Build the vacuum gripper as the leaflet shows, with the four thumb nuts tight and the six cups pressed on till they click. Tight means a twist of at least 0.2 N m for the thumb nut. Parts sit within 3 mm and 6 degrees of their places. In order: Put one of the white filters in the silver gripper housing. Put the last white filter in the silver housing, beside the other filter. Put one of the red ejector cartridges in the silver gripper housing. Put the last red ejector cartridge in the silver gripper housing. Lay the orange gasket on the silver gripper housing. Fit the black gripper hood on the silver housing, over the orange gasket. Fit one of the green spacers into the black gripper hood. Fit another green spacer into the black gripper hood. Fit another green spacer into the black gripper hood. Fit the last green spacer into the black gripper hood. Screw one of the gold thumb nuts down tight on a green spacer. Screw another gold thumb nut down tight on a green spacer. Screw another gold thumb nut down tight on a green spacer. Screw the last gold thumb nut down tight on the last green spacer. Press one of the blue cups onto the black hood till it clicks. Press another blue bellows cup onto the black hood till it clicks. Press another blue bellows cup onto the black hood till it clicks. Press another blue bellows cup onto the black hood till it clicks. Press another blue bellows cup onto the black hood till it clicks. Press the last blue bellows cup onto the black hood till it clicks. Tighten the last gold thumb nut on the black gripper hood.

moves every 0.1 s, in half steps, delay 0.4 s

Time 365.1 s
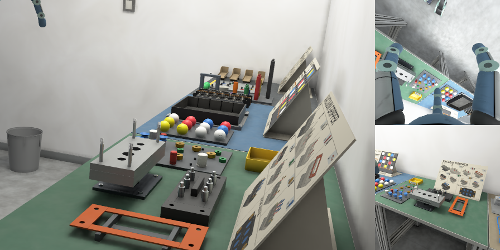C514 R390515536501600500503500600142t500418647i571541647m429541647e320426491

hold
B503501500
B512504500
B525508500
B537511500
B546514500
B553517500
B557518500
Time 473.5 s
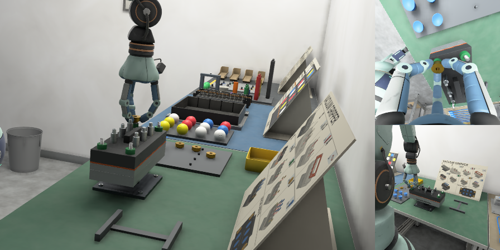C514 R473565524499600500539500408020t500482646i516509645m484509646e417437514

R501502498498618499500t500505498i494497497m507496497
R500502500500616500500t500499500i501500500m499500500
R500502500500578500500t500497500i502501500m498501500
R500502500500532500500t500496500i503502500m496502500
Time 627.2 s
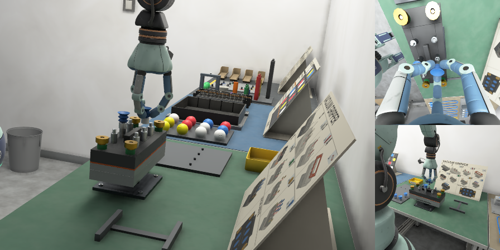C514 R482555497500600501563500423014t500486645i512507645m485508645e415436505

hold
R500502500
R500504500
R500508500
R500508500
R500506500
R500504500i480489487
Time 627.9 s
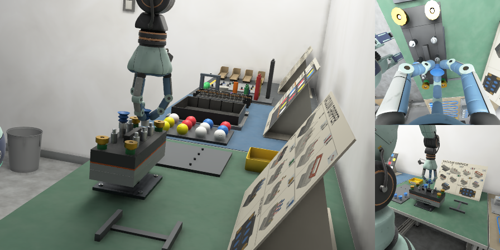C514 R482556497500600500563500422014t500486645i512507645m485508645e416437505

R500506500
R500510500
R500512500
R500516500
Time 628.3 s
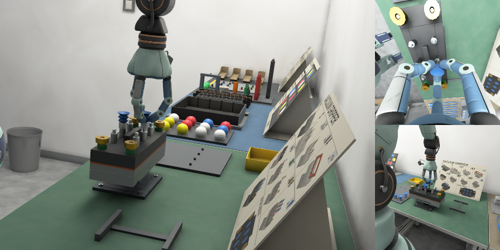C514 R482557497500600500563500422014t500486645i512507645m485508645e417437505

R500520500
R500514500
R500516500
R500500500
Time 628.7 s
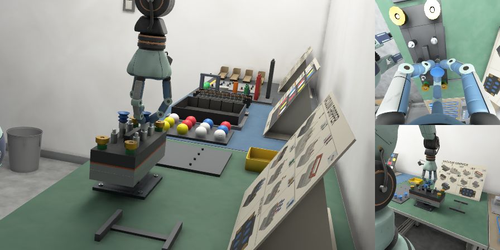C514 R482558497501600500563500422015t500485645i512507645m485508645e417437505

Ri478487485
hold
hold
hold
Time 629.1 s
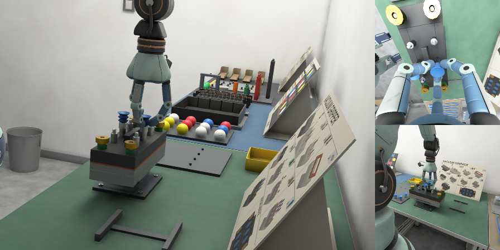C514 R482560497501600500563500422016t500485645i513507646m484509645e418438505

hold
R500500500
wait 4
Rt500510496i487493493m513493494
Rt500501500i499499500m501499500
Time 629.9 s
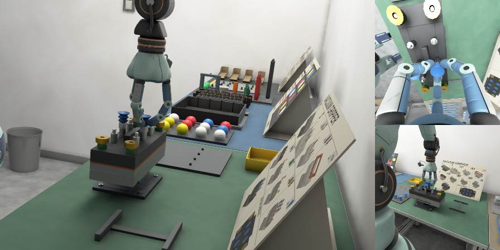C514 R482559497500600500563500422017t500484646i514507646m484509645e418438505

Rt500498500i502501500m499501500
Rt500496500i503502500m497502500
Rt500497499
hold
Rt500498500i503502500m500499500
Rt500498501m500500501
Rt500495501i505503500m497502501
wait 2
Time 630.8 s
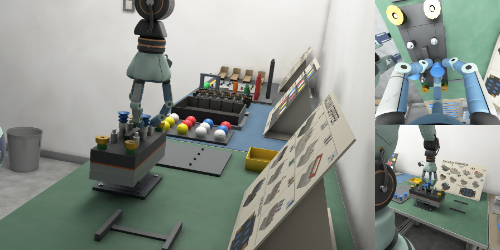C514 R482559497500600500563500422025t500480646i517509646m481511646e418438505

hold
R500496500t500499500
R500486500
R502470501
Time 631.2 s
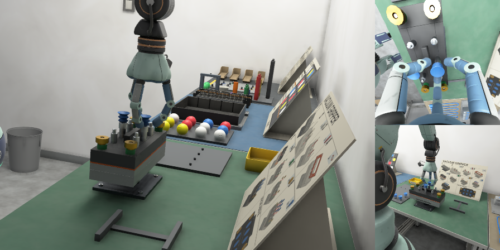C514 R482559497500600500563500422033t500476646i521512646m479512647e418438505

R502452504
R500452527499506502500
R501474565499516502500
R505502595500524500500
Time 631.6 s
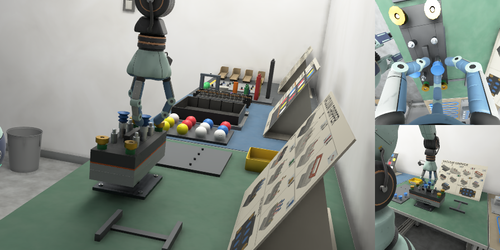C514 R482557497500600500563500422036t500474647i523513646m478513647e417437505

R507522604500526500500
R505536603502526501500
R504546599503526500500
R503556596501524498500
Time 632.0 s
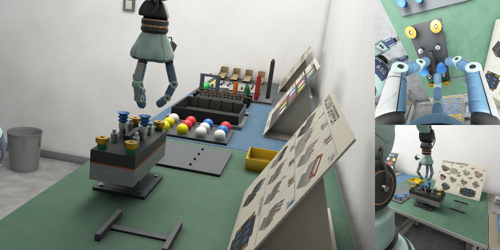C514 R482550506500600500557500418036t500474647i523513646m478513647e413435508

R503564588500522500500
R503568569500518500500
R502570547501512498500
R500564527501506498500
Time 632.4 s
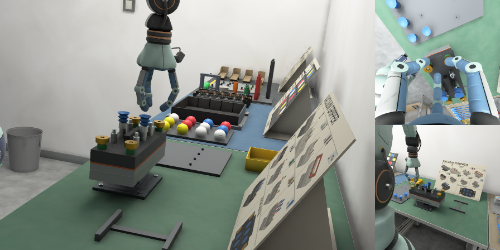C514 R483558529500600500539500408036t500474647i523513646m478513647e418438515

R499554510
R500542500503502500500
R500530500
R500520500
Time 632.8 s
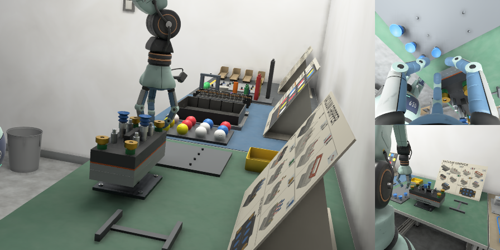C514 R484573542500600499528499404036t500474647i523513646m478513647e427445523

R500512500
R498506499
hold
hold
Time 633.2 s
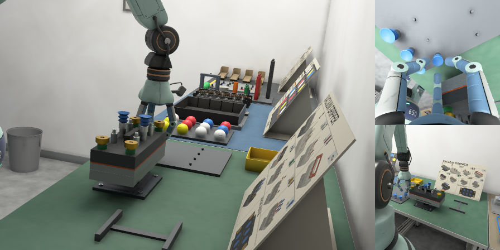C514 R484581543500600500527500404036t500474647i523513646m478513647e433450525

hold
R503512500
R503522500t500505500i496498500m505497500
R502526501
R500524500t500505500i496498500m505497500
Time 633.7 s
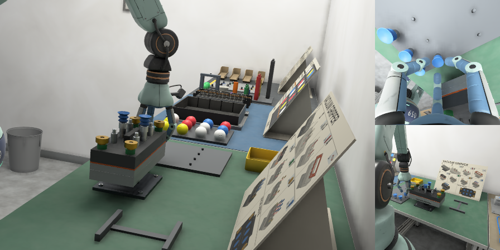C514 R484582543500600500527500404036t500474647i523513646m478513647e434451525

R500520500t500505500i496498500m505497500
R500514500t500505500i496498500m505497500
Rt500505500i496498500m505497500
Rt500501500i499499500m503499499
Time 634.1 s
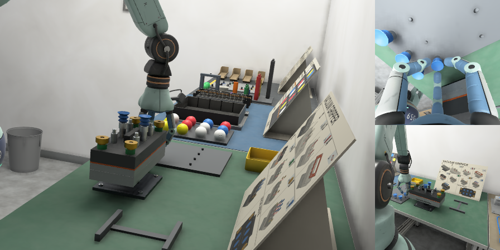C514 R484586543500600500527500404029t500478647i520511647m481511647e436453526

Rt500507496i490494494m511494493
Rt500514492i481489488m520489487
Rt500519489i476487484m524486483
Rm522487485
